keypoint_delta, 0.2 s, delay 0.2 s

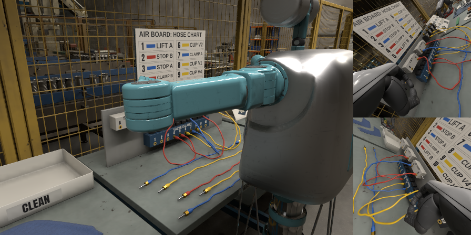R 297 309 1254, -1 100 0, -99 -1 11, 0, tips 18 37 105, 19 56 107, 6 43 73. L -92 309 893, -6 97 24, 11 24 -96, 0, tips 18 -37 105, 19 -56 107, 6 -44 74. Base. Camera 541, 0 30 95, 100 0 0

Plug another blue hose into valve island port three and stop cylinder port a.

R549528516500500495504500507t500502500i500498500m500500501 L462526448508504474497508472t500497500i500502500m500500500
